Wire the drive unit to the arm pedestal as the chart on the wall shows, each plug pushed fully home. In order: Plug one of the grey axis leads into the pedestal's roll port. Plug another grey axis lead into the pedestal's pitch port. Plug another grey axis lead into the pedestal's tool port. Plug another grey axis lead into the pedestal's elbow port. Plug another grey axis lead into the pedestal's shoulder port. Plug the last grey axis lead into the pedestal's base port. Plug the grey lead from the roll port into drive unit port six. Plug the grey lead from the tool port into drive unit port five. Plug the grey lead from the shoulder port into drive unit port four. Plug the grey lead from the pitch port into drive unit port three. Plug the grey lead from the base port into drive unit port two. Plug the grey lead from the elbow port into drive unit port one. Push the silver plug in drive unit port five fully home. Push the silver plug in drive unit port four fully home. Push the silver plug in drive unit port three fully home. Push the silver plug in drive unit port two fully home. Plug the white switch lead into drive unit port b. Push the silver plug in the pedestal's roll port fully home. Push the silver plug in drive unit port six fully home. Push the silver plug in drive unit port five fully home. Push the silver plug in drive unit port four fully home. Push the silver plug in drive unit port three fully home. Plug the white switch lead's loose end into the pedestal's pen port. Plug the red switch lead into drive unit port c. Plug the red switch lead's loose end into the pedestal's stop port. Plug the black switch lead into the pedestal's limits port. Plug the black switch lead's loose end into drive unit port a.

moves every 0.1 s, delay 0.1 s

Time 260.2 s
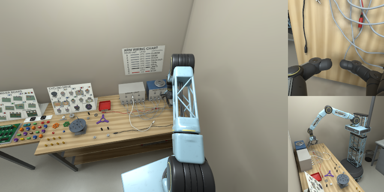C545 R563742456504598479484521596017t500479658i530625657m500519660r470624657e549588393

Rm500514505r500484511
Rm500515505r500484510
Rm500515504r500483509
Rm500515503r500483509
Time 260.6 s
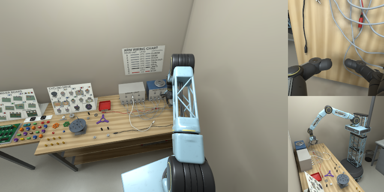C545 R563742456504598479484521596030t500479658i530626656m500532667r470604671e549588393

Rm500516502r500483508
Rm500516502r500482507
Rm500516501r500482506
Rm500516500r500482505
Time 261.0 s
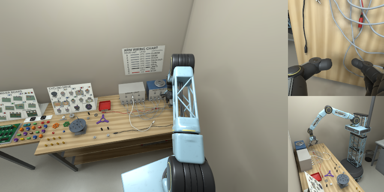C545 R563742456504598479484521596051t500479657i530626656m500554670r470581682e549588393

Rm500516499r500482504
Rm500513499r500481503
Rm500510500r500481502
Rm500507501r500481501
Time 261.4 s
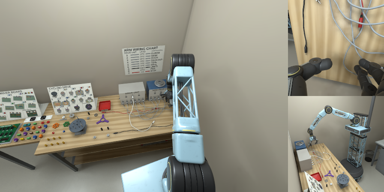C545 R563742456504598479484521596067t500479658i530626656m500569670r470561686e549588393

Rm500506501r500481500
Rm500506501r500481499
Rm500506501r500482498
Rm500506501r500482498
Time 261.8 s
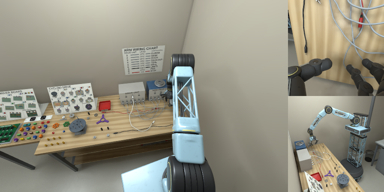C545 R563742456504598479484521596076t500479658i530626656m500578671r470536686e549588393

Rm500506500r500482497
Rm500506500r500482496
Rm500506500r500483495
Rm500506500r500483494
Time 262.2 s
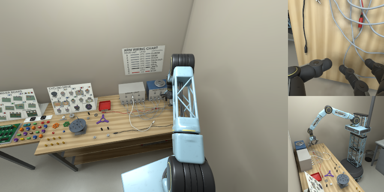C545 R563742456504598479484521596082t500479658i530626656m500585671r470517682e549588393

Rm500506499r500483493
Rm500506499r500484493
Rm500506499r500484492
Rm500505499r500485491
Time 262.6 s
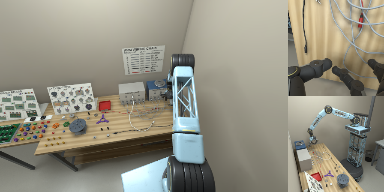C545 R563742456504598479484521596091t500479658i530626656m500593670r470495673e549588393

Rm500505499r500489492
Rm500505499r500493494
Rm500505499r500495495
Ri500489509m500494505r500496495
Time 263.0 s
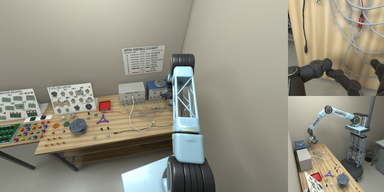C545 R563742456504598479484521596097t500479658i530626656m500599669r470484665e549588393

Ri500487510m500494505r500497495
Ri500488510m500496504r500497495
Ri500492505m500502501r500498495
Ri500496503m500504499r500498495
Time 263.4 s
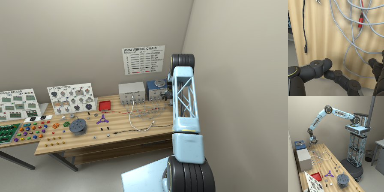C545 R563742456504598479484521596092t500479658i530614665m500595674r470480659e549588393

Rm500505498r500498495
Rm500506498r500498495
Rr500498495
Rm500504498r500498495
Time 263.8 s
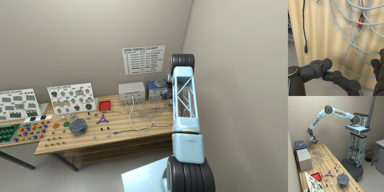C545 R563742456504598479484521596099t500479658i530611668m500602672r470478653e549588393

Rm500505498r500498495
Rm500505498r500498495
Rr500498495
Rm500504498r500499495
R500501500501500500500r500499495
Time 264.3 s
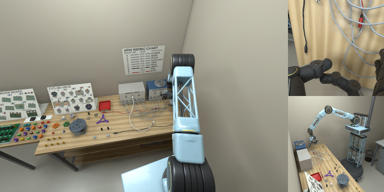C545 R563742456504598479484521596106t500479658i530611668m500609669r470475644e549588393

R500506502505500501500m500502499r500499495
R499512504509500502500r500499495
R500515505512500502500r500500495
R499516506512500502500r500500495
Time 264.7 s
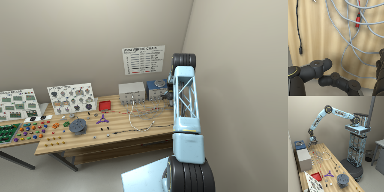C545 R563746457502599489484511598108t500479658i530611668m500611668r470474638e551586392

R499516506510500501500r500500495
R499517506507500501500r500500495
R499518505r500500495
R500518505r500500495
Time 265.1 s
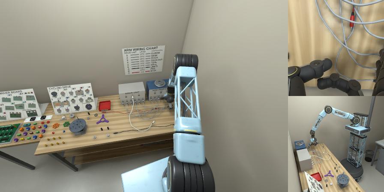C545 R563752460500600499484501599108t500479658i530611668m500611668r470474632e553588392

R500516503501500500500r500500495
R500512502r500500495
R500506501r500500495
Rr500501495
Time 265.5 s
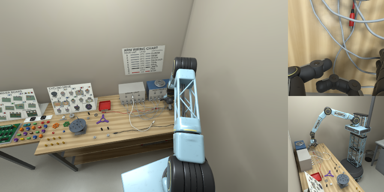C545 R563758461500600500484500599108t500479658i530611668m500611668r470474626e553593394

Rr500501495
Rr500501495
hold
R500500501
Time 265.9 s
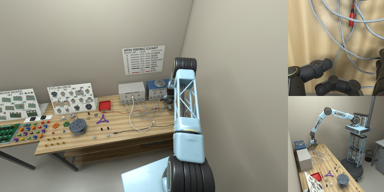C545 R563758461500600500484500599108t500479658i530611668m500611668r470475620e553594394

R499500504
R499499506
R499498506
R500498505
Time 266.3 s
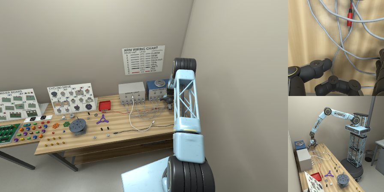C546 R563758463500600500484500599107t500479658i530611668m500610668r470475619e553594395

R499497505
R499498504m500502498
hold
R500500501i500501499m500506495
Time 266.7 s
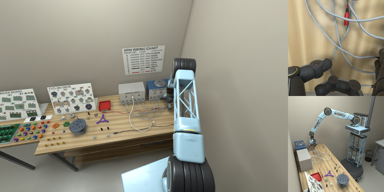C545 R562757464500600500484500599105t500479658i530610668m500608669r470475619e553595395

R500500501i500502498m500508494
Rm500510493
Ri500503497m500506496
R500500498i500504497m500503499
R500500495m500500501
R500503495
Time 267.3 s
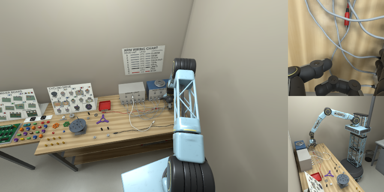C545 R563757464500600500484500599107t500479658i530611667m500610668r470475619e553595395

R500506497i500498502m500499501
R500506502
R500502505
R499499506
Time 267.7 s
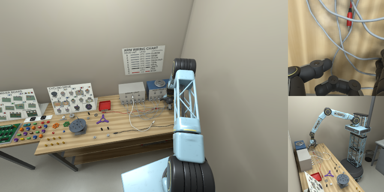C546 R563759463500600500484500599108t500479658i530611667m500610668r470475619e553596395

R499498505
R499498504m500502498
R499497504m500505496
Ri500504498m500507494
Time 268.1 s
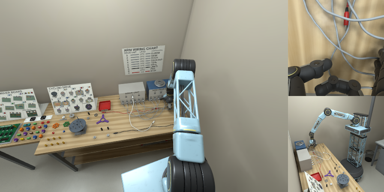C545 R562759465500600500484500599105t500479658i530609669m500607670r470475619e553596395

Ri500506496m500511492
Ri500508494m500514490
Rm500512492
Ri500507494m500510494
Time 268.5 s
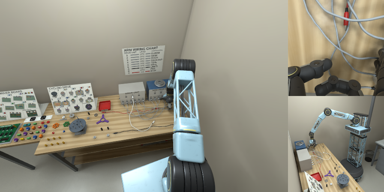C545 R562759465500600499484501599106t500479658i530610668m500608669r470475619e553596395

hold
R499497504
R499496504
R499495505
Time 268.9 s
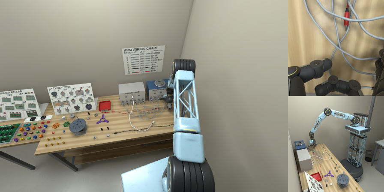C545 R562758465500600499483501599107t500479658i530610667m500609669r470475619e553596395

hold
hold
R499497504
hold
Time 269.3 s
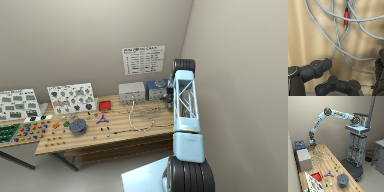C545 R562758465501600499483501599106t500479658i530609668m500609669r470475619e553596395

hold
R499499501
R500500498
R500500495
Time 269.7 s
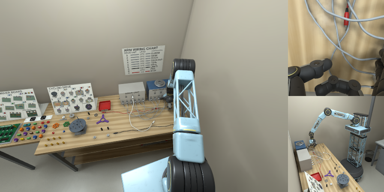C545 R562758464501600499484501599109t500479658i530612666m500612667r470475619e553596395

R501499493i500497503m500499501
R501498490i500494505m500496502
R502496488i500494505m500494504
R502490489i500498502m500497502
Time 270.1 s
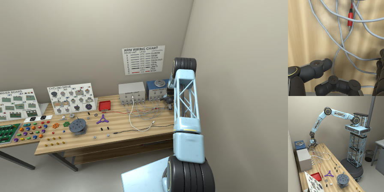C545 R563758461500600500484500599108t500479658i530610668m500610668r470475619e553594394

R502483491i500501500m500501500
R501474494i500501499m500502499
R501469497i500501499
R500478498
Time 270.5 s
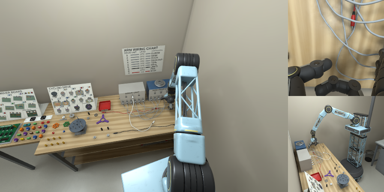C545 R563748458500600501484500599108t500479658i530610668m500611668r470475619e554583391

hold
hold
hold
hold
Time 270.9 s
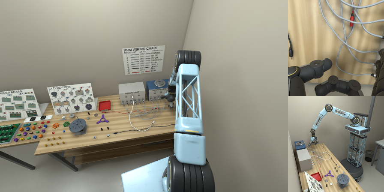C546 R563746458500600500484500599108t500479658i530610668m500611668r470475619e554582390

R487498498
R472496496
R457496495
R452497494
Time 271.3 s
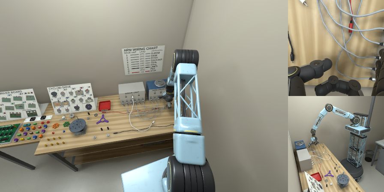C546 R556745457500600500484500599108t500479658i530610668m500611668r470475619e550581390

R448499493
R447500493
R445501492
R446502492
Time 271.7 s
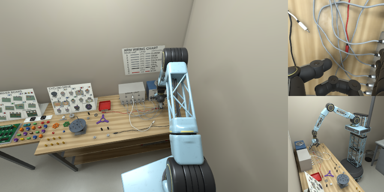C545 R535745454500600500484500599108t500479658i530611668m500611668r470475619e537578389

R448504493
R452507494
R460512495
R469516496
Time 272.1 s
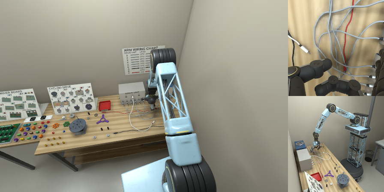C545 R513748451501600500484500599108t500479658i530611668m500611668r470475619e520580389

R480516497
R488514498
R495508499
hold
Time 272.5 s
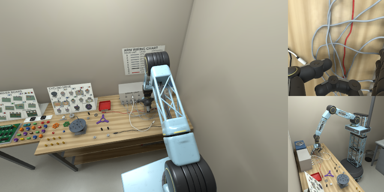C545 R507753450501600500484500599108t500479658i530611668m500611668r470475619e515584390

hold
hold
R500500500
R500501501
R499506503
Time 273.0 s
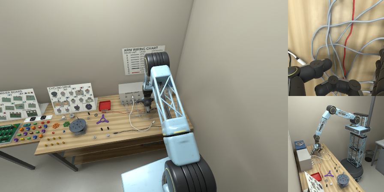C545 R507753450500600500484500599108t500479658i530611668m500611668r470475619e516585390

R499512504
R499515503
R500514502
R500509504
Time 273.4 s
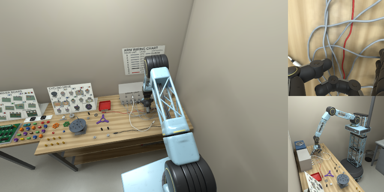C546 R507759451500600500484500599108t500479658i530611668m500611668r470475619e515590392

R499503507
R498498509
R498496508
R498494508
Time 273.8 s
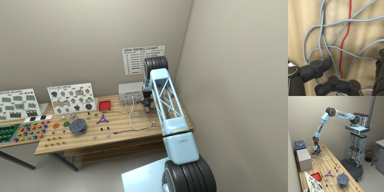C545 R506759454500600500484500599108t500479658i530611668m500610668r470475619e515591392

R499494507m500501498
R499495505i500504497m500506495
Ri500509494m500506495
Ri500513491m500513491
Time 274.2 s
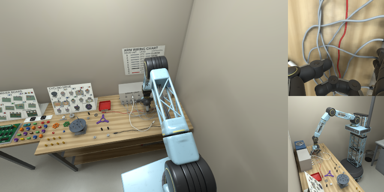C545 R506758456500600500483501599103t500479658i530606670m500605671r470475619e515591392

Ri500516489m500515490
Ri500516489m500513491
R499499506m500511492
R499498508
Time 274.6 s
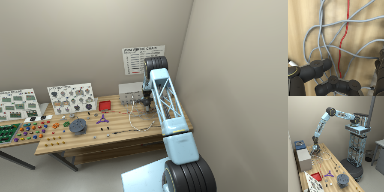C545 R506758455501600499483501599106t500479658i530612668m500608669r470475619e515591392

R499498507
R500499502
R500500497
R501500494
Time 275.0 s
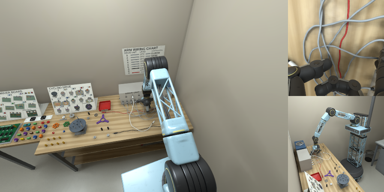C545 R506758455501600499483501599107t500479658i530613667m500609667r470475619e515591392

R501498492
R502496490i500502498m500495505
R502493490i500504496m500494505
R502487491i500505496m500494505
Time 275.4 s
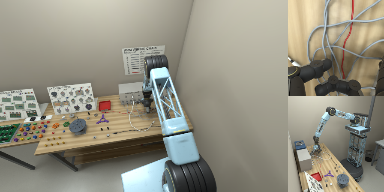C545 R507757451500600500483500599112t500479658i530618663m500614665r470475619e515589391

R497483494
R486484497
R476492498m500501499
R471502499
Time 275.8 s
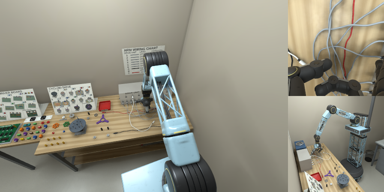C545 R503752449500600500484500599107t500479658i530622660m500610668r470475619e514583389

R476506499
R487505499
hold
hold
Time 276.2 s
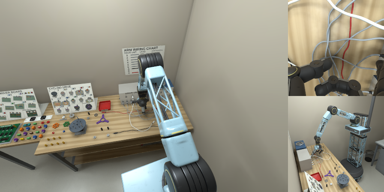C545 R496753449501600500484500599108t500479658i530622659m500611667r470475619e508585388

Ri500506495
Ri500497502
Ri500494505
Ri500488509
